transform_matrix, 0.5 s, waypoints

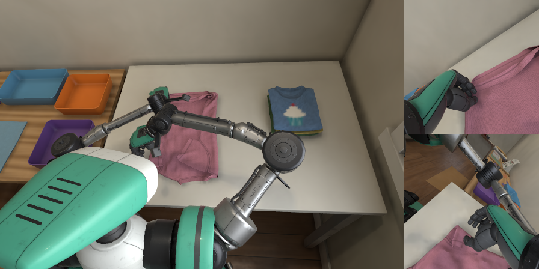R 420 10 873, 0 0 -100, 1 100 0, 30, tips 15 25 125, 21 69 125, 4 69 125, -12 69 122, -28 71 109. L 704 -5 797, 19 5 -98, -95 -24 -20, 4, tips 15 -38 124, 21 -57 126, 4 -57 126, -13 -58 122, -27 -60 109. Base. Camera 8 -277 1642, 54 11 -84, 7 -99 -9
right matrix: -1.000 0.008 -0.005 0.420 0.008 1.000 0.000 0.010 0.005 0.000 -1.000 0.873; gripper: 0.030; thumb: 0.015 0.025 0.125; index: 0.021 0.069 0.125; middle: 0.004 0.069 0.125; ring: -0.012 0.069 0.122; little: -0.028 0.071 0.109
left matrix: 0.242 -0.951 0.194 0.704 -0.970 -0.237 0.049 -0.005 -0.001 -0.200 -0.980 0.797; gripper: 0.004; thumb: 0.015 -0.038 0.124; index: 0.021 -0.057 0.126; middle: 0.004 -0.057 0.126; ring: -0.013 -0.058 0.122; little: -0.027 -0.060 0.109
base: 0.000 0.000 0.000

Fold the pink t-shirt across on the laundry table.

right matrix: -1.000 0.009 -0.005 0.420 0.009 1.000 0.000 0.010 0.005 0.000 -1.000 0.873; thumb: 0.015 0.024 0.125; index: 0.021 0.070 0.126; little: -0.028 0.071 0.110
left matrix: 0.241 -0.961 0.135 0.709 -0.970 -0.239 0.036 -0.003 -0.002 -0.139 -0.990 0.795; gripper: 0.048; thumb: 0.015 -0.008 0.122; index: 0.021 -0.076 0.125; middle: 0.004 -0.075 0.125; ring: -0.013 -0.074 0.122; little: -0.027 -0.076 0.110
